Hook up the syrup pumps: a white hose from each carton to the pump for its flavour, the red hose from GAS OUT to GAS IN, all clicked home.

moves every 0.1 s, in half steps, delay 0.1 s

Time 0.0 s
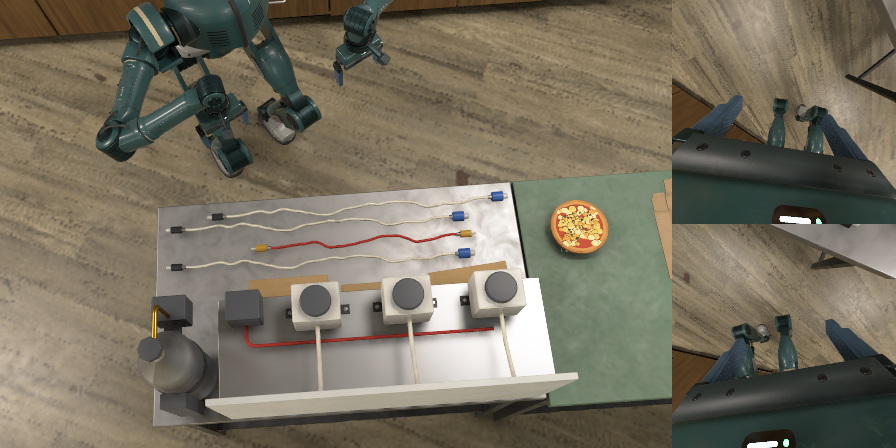C569 R419912473500600500418500443110e353890456 L506901512500600500418500442110e532879575

hold
R500494500 L500494500
R500480500e500482500 L500480500e500482500
R500462500e500464500 L500464500e500464500
R500450500e500452500 L500450500e500452500
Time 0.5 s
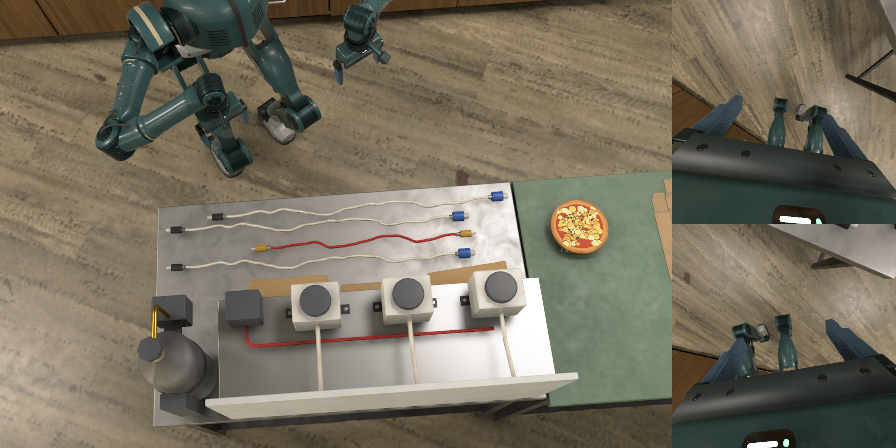C569 R419908472500600500418500443110e353887456 L506896512500600500418500442110e532875574

R500448500e502450499 L500448500e499452498
R500450500e502452499 L500450500e499452498
R500462500e498458501 L500462500e501458502
R500478500e496472500 L500478500e502470503
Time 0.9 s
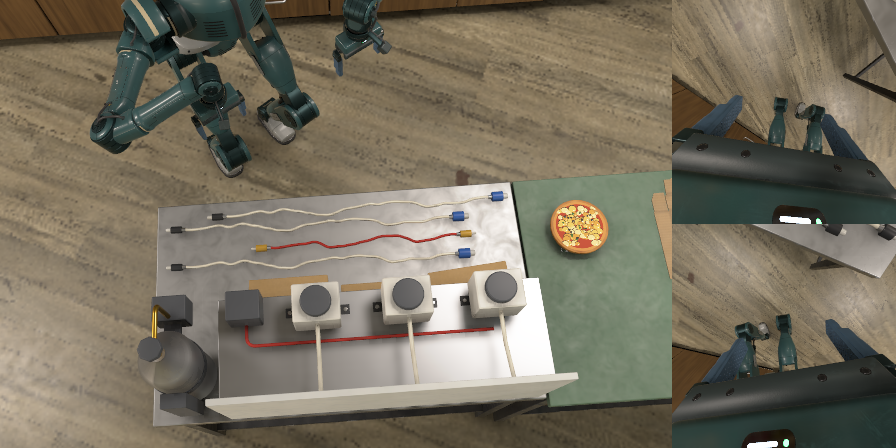C569 R419898472500600500418500443110e354877456 L506886512500600500418500442110e532865574

R500494500
hold
hold
hold
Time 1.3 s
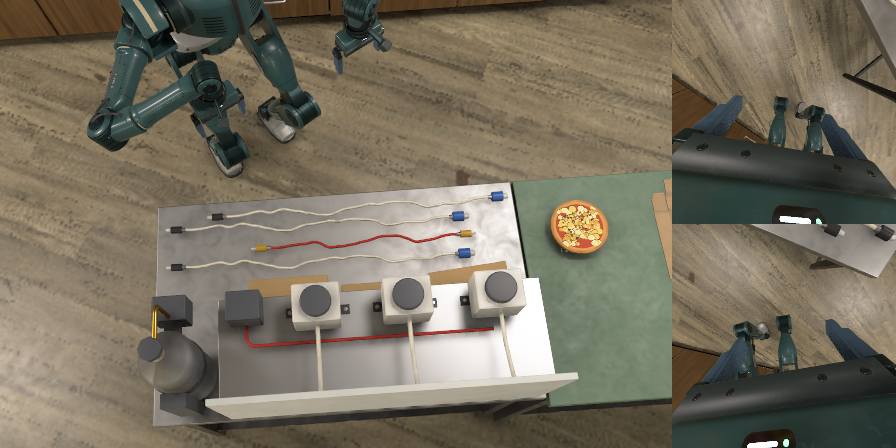C569 R419897472500600500418500443110e353876456 L506886512500600500418500442110e532863575

hold
B502501499
B507504495
B513509490
B521514485
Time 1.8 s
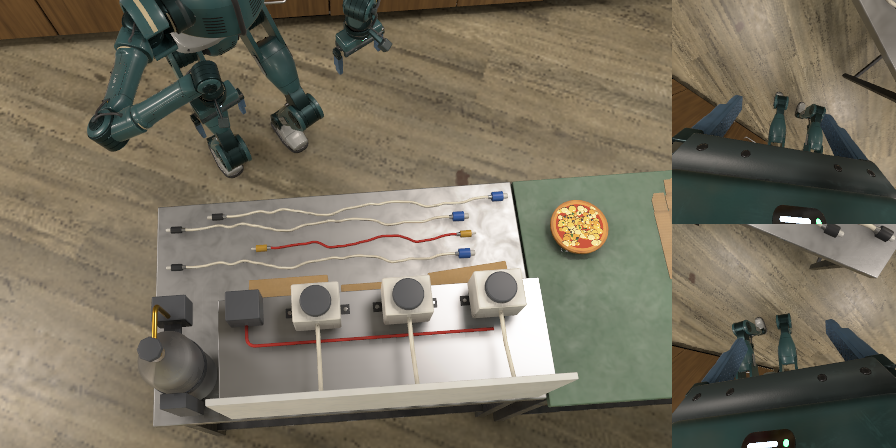C569 R420897472500600500418500443110e354875455 L507885510500600500418500443110e535863572

B528518480
B534522475
B539526471
B544529468
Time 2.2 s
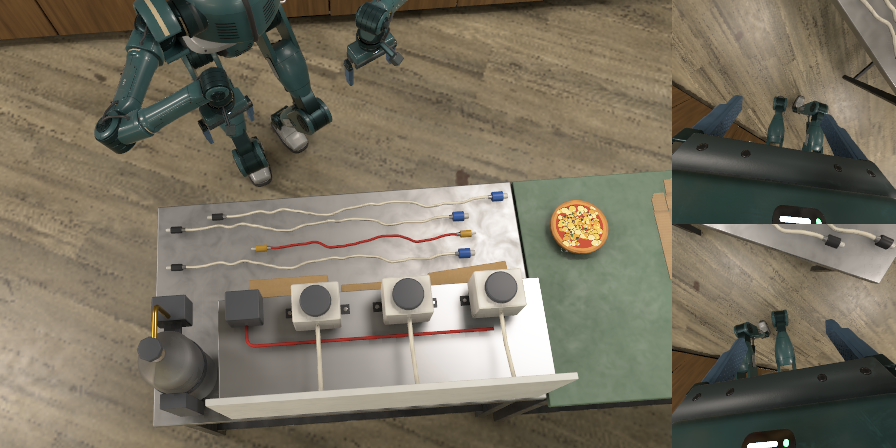C569 R427897465500600500414500449110e361875453 L517886498500600500414500448110e549863557

B549531465
B553533462
B556535459
B558536458
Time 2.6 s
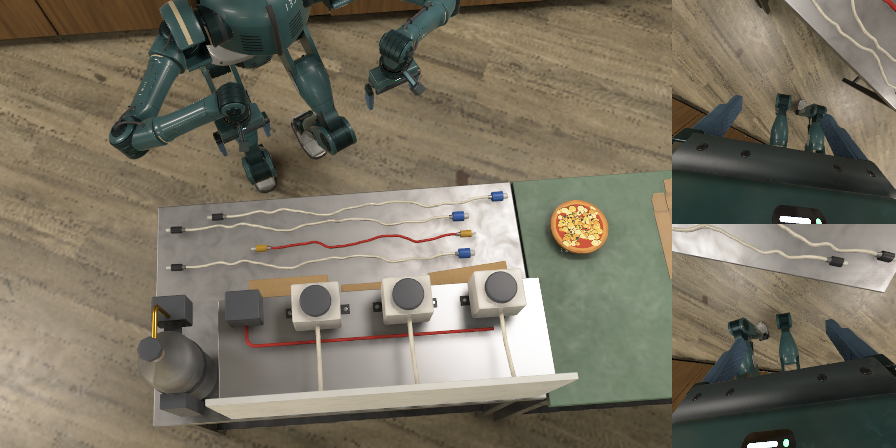C569 R438897454500600500409500458110e372875448 L531886477500600500410500457110e569863531

B559537457
B559537457
B559537457
B557536459
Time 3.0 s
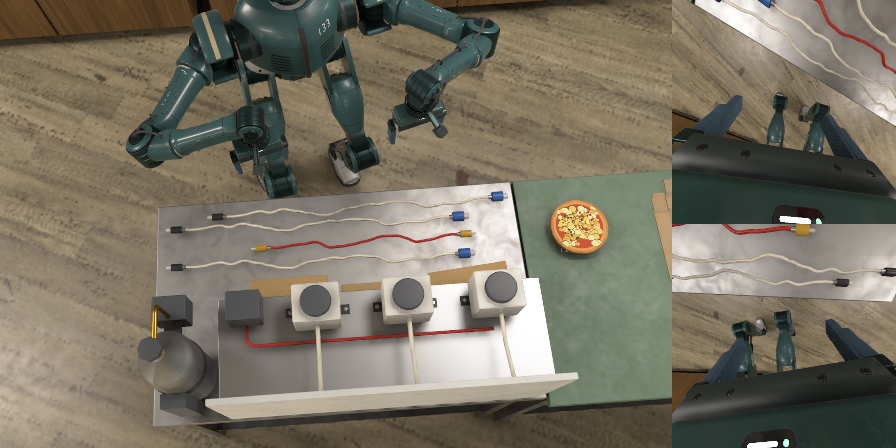C569 R449897439500600500405500469110e382875442 L544886451500600500405500469110e589863499

B555534460
B552532462
B548530465
B543528469
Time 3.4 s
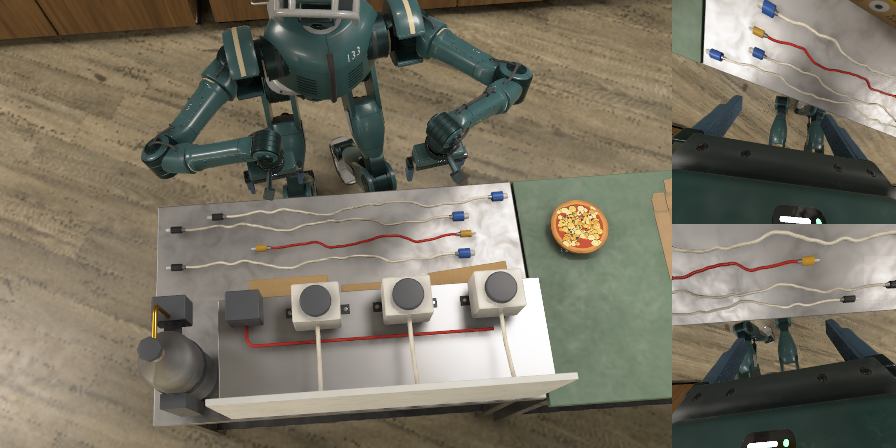C569 R457897424500600500402500481110e391875434 L553886425500600500402500480110e603863469

B537524473
B531521477
B525517481
B519512486
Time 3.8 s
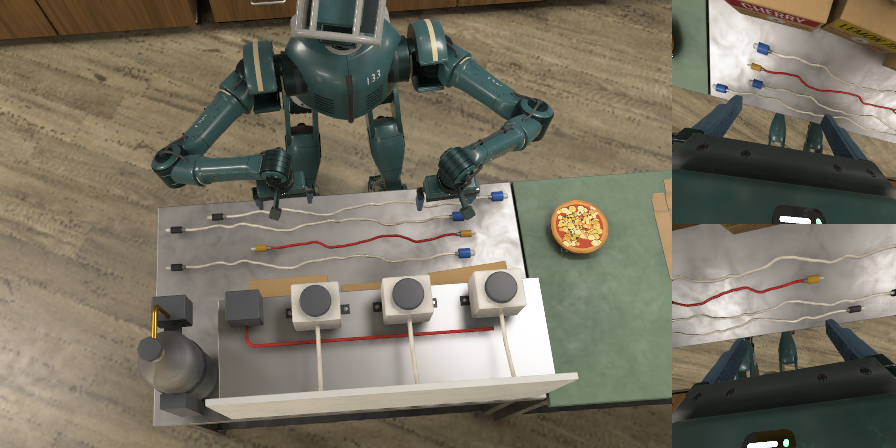C569 R462897414500600500401500488110e397875430 L558886407500600500401500488110e610863449

B512507491
hold
hold
hold
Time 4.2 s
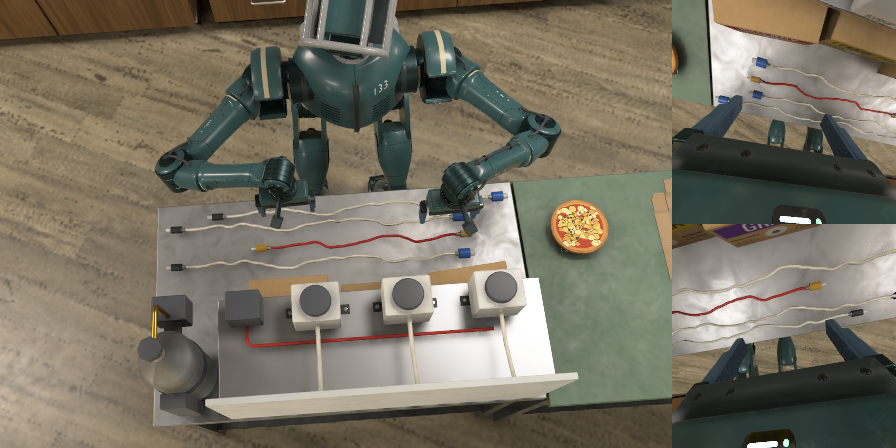C569 R463897411500600500400500490110e398875428 L559886402500600500401500490110e612863444

R497502499500502500460 L502502499500498500460 B501500500
R496504498498506501460e494490506 L503506498499494498460e503492505
R493510497497512502460e489486509 L504512500498490497460e510488513
R492514498497516502460e487486510 L507516503496484498460e511488514
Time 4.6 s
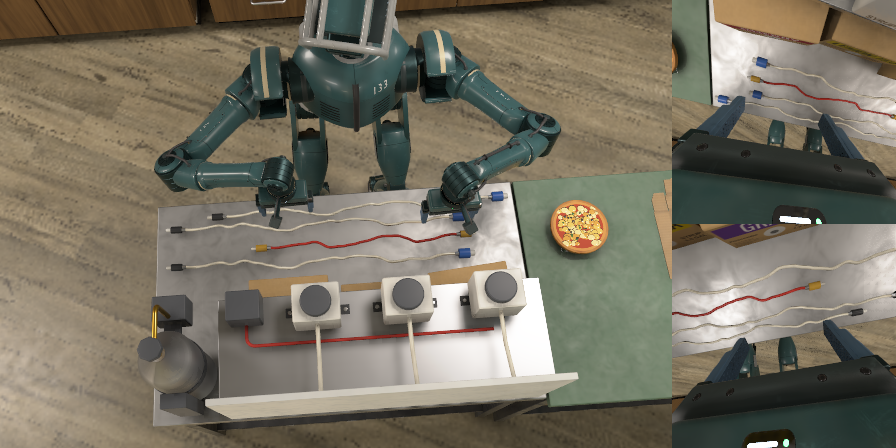C569 R462898410500600499400500493095e396874429 L559887401501600500401501487094e612862445

R490518495495522503460e487486513 L510522505495478496460e515490517
R488520491494528506460e487482513 L515530505497472495460e517488520
R486524492494532506465e488482515 L517534508494468494465e519486523
R484528493494534506500e486482516 L518538510493466493500e519490523
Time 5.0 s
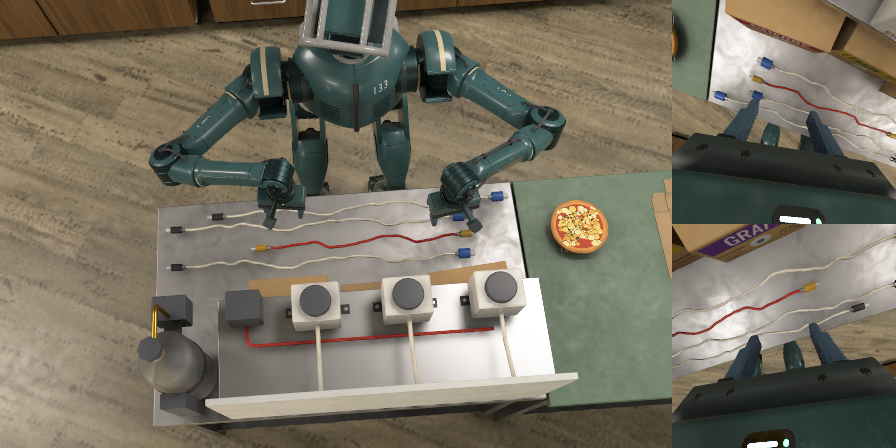C569 R460902409496600496401496511059e394871432 L561892402504600497405503470058e616860449

R483530492491534505500e488484515 L518538510493466493500e513494518
R483530492491536505500e491484512 L517538508493466493500
R482530494493536507500 L517538508494466494500
R482528494493536507500 L517540508496466493500
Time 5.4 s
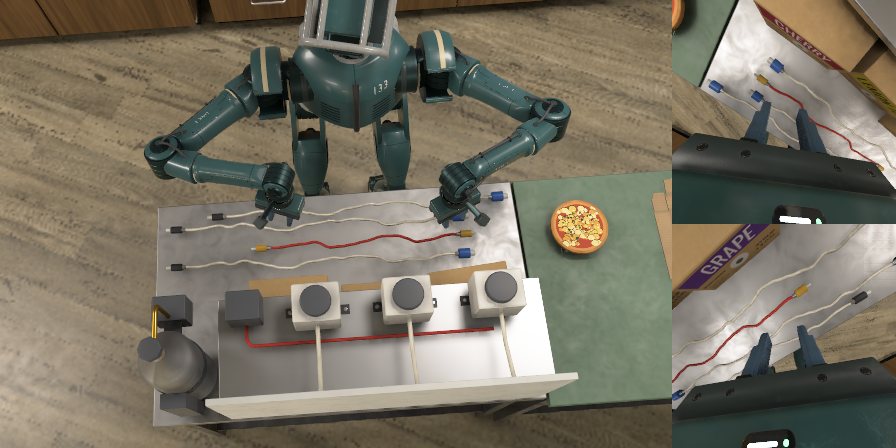C569 R457908407491599492407494536037e392868434 L565900404511599494415506448036e619860452

R482528494493536507500 L515540509495464491500
R482528494491536505500 L514540508493464493500
R482530494491536505500 L514538508493466493500
R483530496493536507500 L516538507493466493500
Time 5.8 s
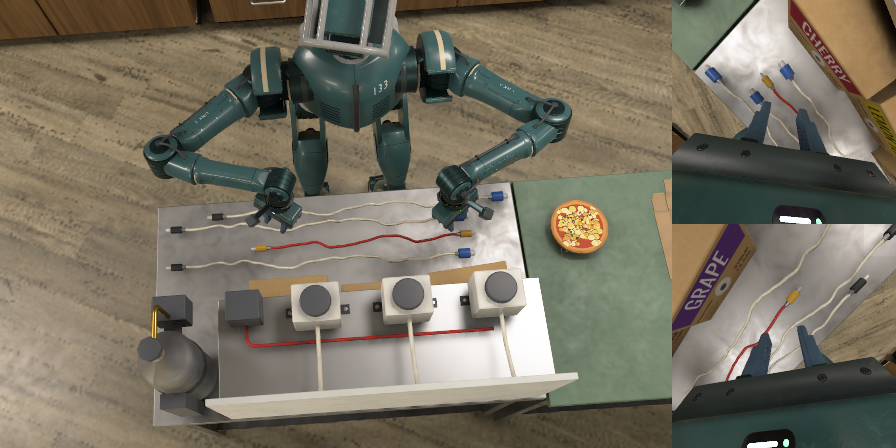C569 R453913406484598490418493556037e391870435 L568907406517598493429508430036e620862453

R481528495493536507500 L519538507493466493500
R481528495493534507500 L521538508493464493500
R481528493493536507500 L521536511495464491500
R481528493493536507500 L519538512496466493500
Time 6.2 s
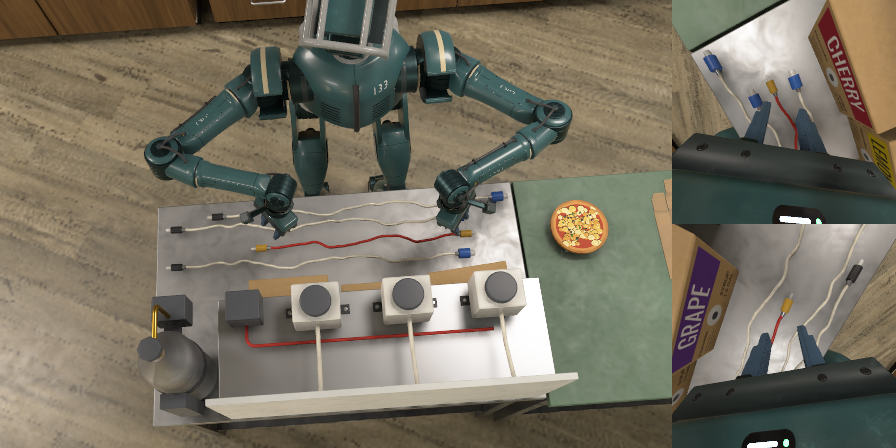C569 R449920405476597490438493578037e391873434 L572916408525597494453507412036e621866453

R482528494491536505500 L521538511494466494500
R482528494491536505500 L521538511493466493500
R481528495494536506500e502504499 L518538510493466493500e503510501
R481528495494534506500 L515538509493466493500e498510497
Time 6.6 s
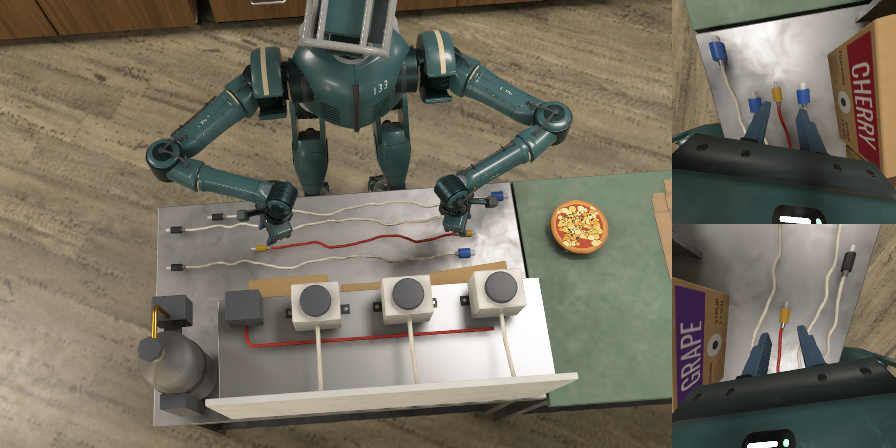C569 R445926404470595492461496592037e391875434 L576924410531595497476505403036e622869454

R485526495493532507500 L514534508493468493500e498506497
R488524496493530507500e504502495 L512530509496470493500e497508495
R489518497493526504500e503492498 L510524505497474495500e501510497
R489512497495520503500e502490499 L508518505496480498500
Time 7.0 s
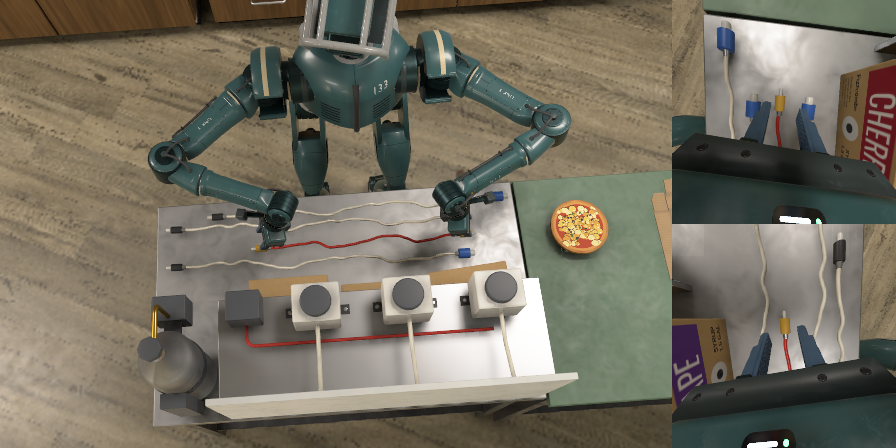C569 R442931403464593495483499599037e392875433 L579931411536593501499502400036e621871453

R492510498497512502500 L505512504496488498500
R494506499498508501500 L502508503499492498500
L501504502
R500500500
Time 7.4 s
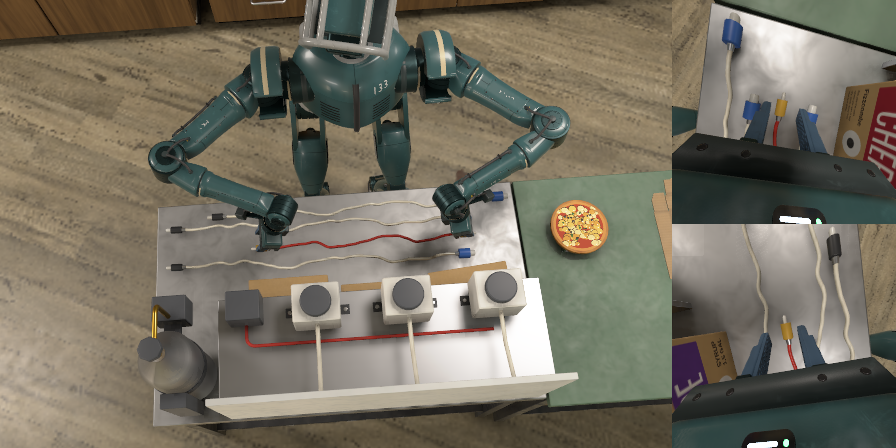C569 R441933402463593496492501600037e392874433 L580934412537593503508500400036e621872453

hold
hold
R500508500 L500508500
R497518499 L498516501
R497532499 L497532499
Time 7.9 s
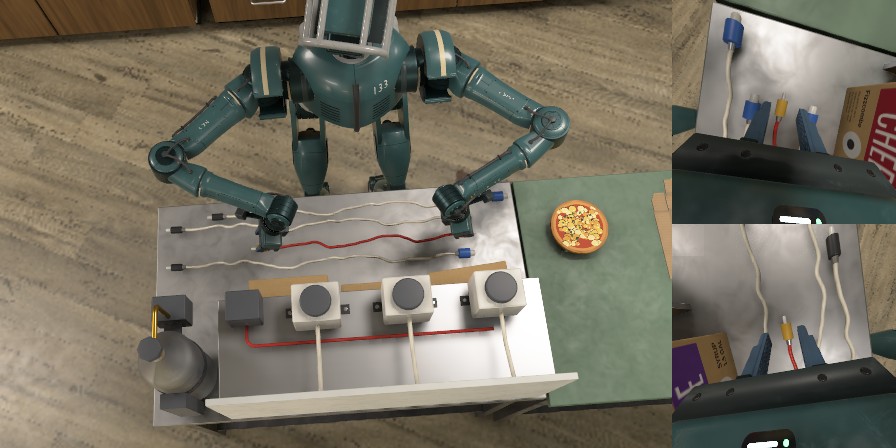C569 R441934402463593496492501600037e392875433 L580935412537593503508500400036e621872453

R498544501502502499500 L496544498
R498550501 L501550497500502500500
R497548499 L503548498
R497540499 L503538501
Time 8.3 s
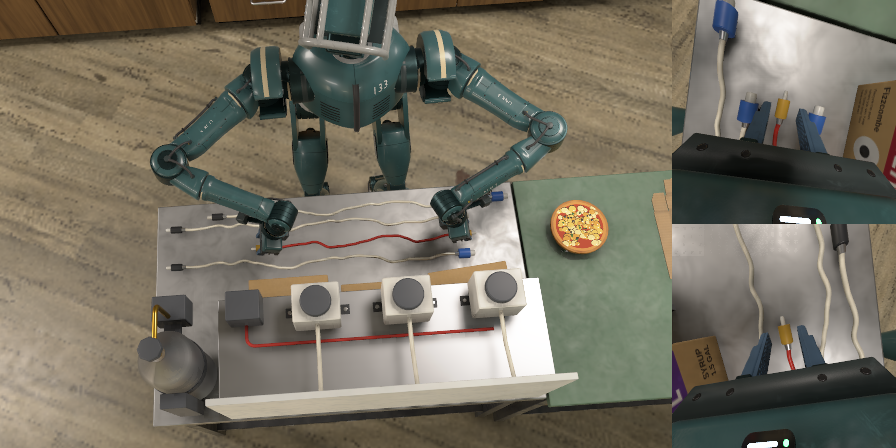C569 R440943402463593497493500600037e392879433 L580943412537593503507500400036e621877452

R500532500 L501530502
R502520499 L500518500
R502510499 L500510500
R502506499
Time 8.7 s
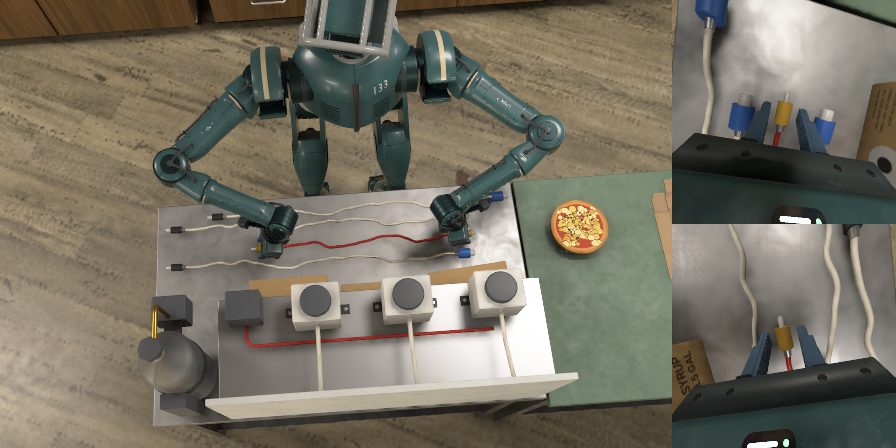C569 R440949402463593497493500600037e393881432 L580949412537593503507500400036e620879452

hold
hold
R502506499500500500463 L500500500500500500464
hold
hold
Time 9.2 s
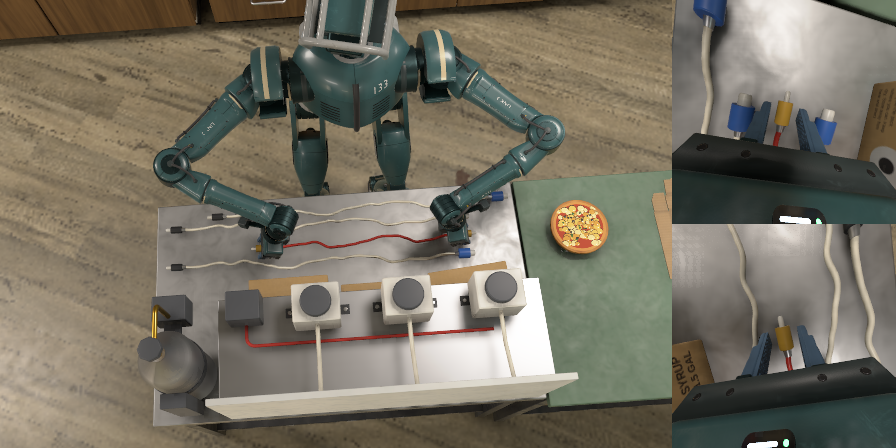C569 R440949402462593497493500600032e393881432 L580949412537593503507500400032e620879452

hold
L499502498
hold
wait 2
R498498501 L497494499498502501500
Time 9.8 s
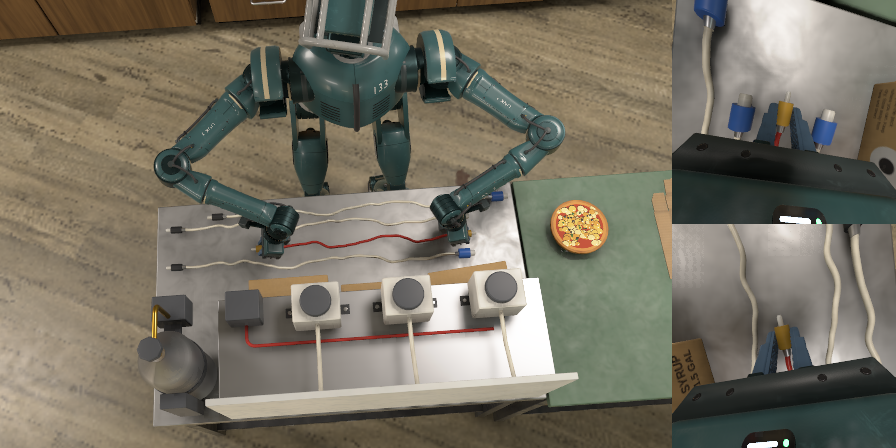C569 R440949402462593497493500600018e393881432 L580949412537593503507500400018e620879452

R498490504500496500500 L496484500497504502500
R499470506500490500500 L493468500495508503500
R501452506501484502500e496490505 L489454502494514506500e511474514
R500434507504480502500e493466507 L484436505491520508500e516466523
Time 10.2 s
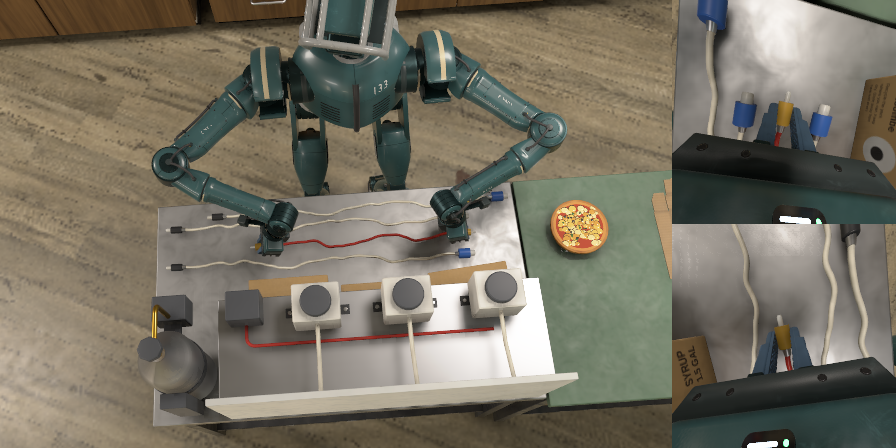C569 R440943403462593495487500599018e392879433 L579943412535594497501497400018e622876454

R496422512504476502500 L478422506487524510500
R497414514502470503500 L474414507485528514500
R499416517502468503500e487456517 L470414509483530515500
R498418520504466502500e489448521 L464418510483530515500
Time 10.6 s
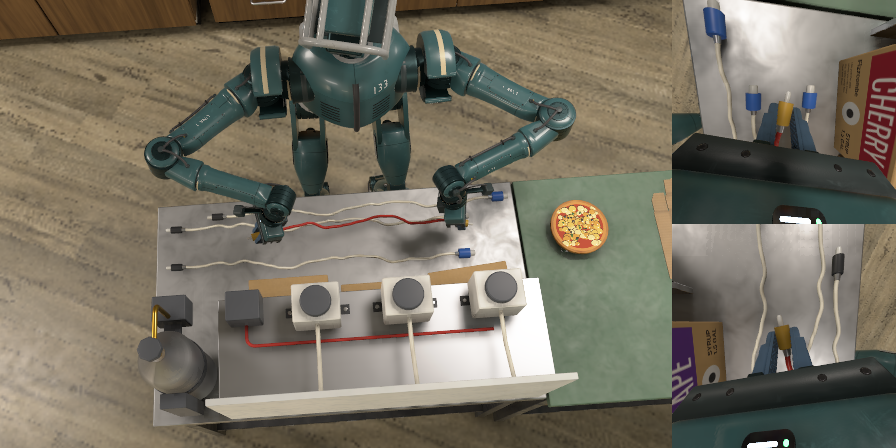C569 R440929405462592490469498595018e390873435 L574928413526595483485487402018e625871458

R495422519505466504500e489448523 L456426513483532515500
R496428517503466505500e491450524 L451432512485532514500
R499434510502466503500e494450525 L447438509483532515500
R497444507504466502500e491460527 L440446506484530517500
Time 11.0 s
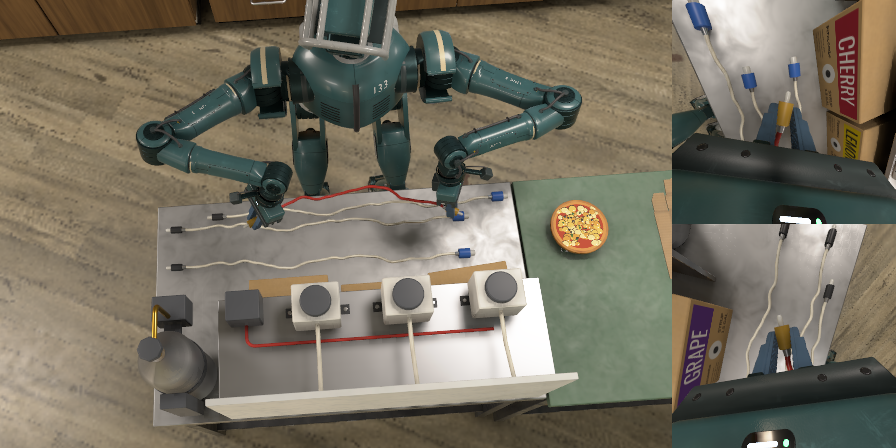C569 R439911409464591481444495583018e387860442 L563911416509594466463471412018e628866465

R494454501504470502500e489476523 L432452504486530516500
R487466494504472502500 L419460503487528513500
R483474484502474503500 L408468500487526513500
R477484479502476503500 L396476498487524513500e454476444
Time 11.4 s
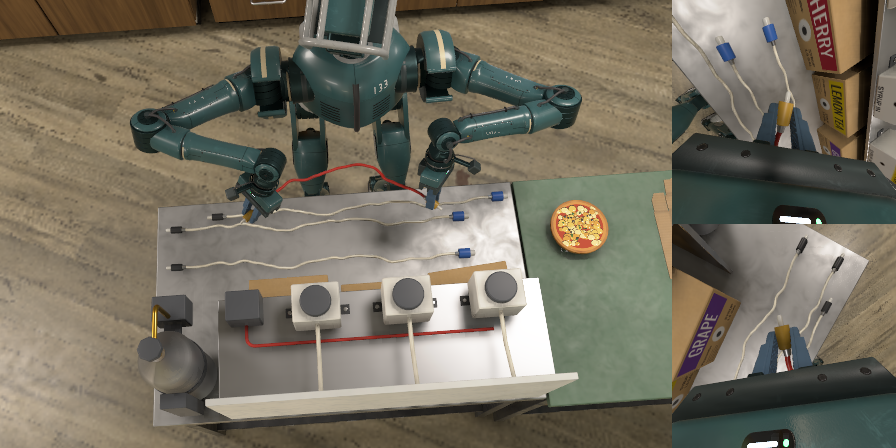C569 R437903408467591476428492569018e384857446 L547902417492590456450458424018e624862460

R473492475501480502500 L386482495488522512500e443472434
R469498472501482502500 L383484490487522510500
R465498470501480502500 L383486485487522510500
R468498471501480502500 L383488485488520512500
